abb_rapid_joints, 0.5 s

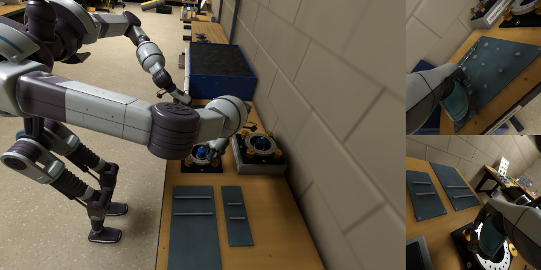R joints 108 19 -108 75 103 -105 -159, 694 -95 862, 0 -1 -100, -81 -58 0, 0, tips 24 43 133, 28 70 136, 9 56 79. L joints 84 76 -97 130 17 -60 69, 538 335 815, 5 19 -98, -99 13 -2, 0, tips 24 -42 133, 27 -70 135, 9 -54 86. Torso joints 481. Base. Camera 548 -707 1554, 9 74 -66, 100 -5 8
T_ROB_R: MoveAbsJ [107.9,19.2,-108.1,75.4,103.5,-104.8,-159.1], vmax, fine, tool0;
T_ROB_R: g_MoveTo 0.0;
T_ROB_R: Set_thumb [24.1,42.8,133.4];
T_ROB_R: Set_index [27.6,69.8,135.8];
T_ROB_R: Set_middle [8.7,55.6,78.9];
T_ROB_L: MoveAbsJ [83.9,75.9,-97.0,130.5,17.3,-59.7,69.0], vmax, fine, tool0;
T_ROB_L: g_MoveTo 0.0;
T_ROB_L: Set_thumb [23.9,-42.4,132.8];
T_ROB_L: Set_index [27.2,-69.9,135.3];
T_ROB_L: Set_middle [8.9,-54.0,85.8];
Set_torso [481.3];
Set_base [0.0,0.0,0.0];

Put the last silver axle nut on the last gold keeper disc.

T_ROB_R: MoveAbsJ [108.0,19.3,-108.0,75.5,103.5,-104.8,-159.1], vmax, fine, tool0;
T_ROB_R: g_MoveTo 0.2;
T_ROB_R: Set_thumb [25.2,51.8,129.3];
T_ROB_R: Set_index [29.1,61.0,130.8];
T_ROB_R: Set_middle [8.7,55.6,78.8];
T_ROB_L: MoveAbsJ [86.2,80.5,-98.2,124.2,36.7,-35.3,64.9], vmax, fine, tool0;
T_ROB_L: Set_thumb [25.0,-47.9,131.0];
T_ROB_L: Set_index [28.4,-65.3,133.2];
T_ROB_L: Set_middle [8.9,-55.1,79.5];
Set_base [0.0,0.1,0.0];
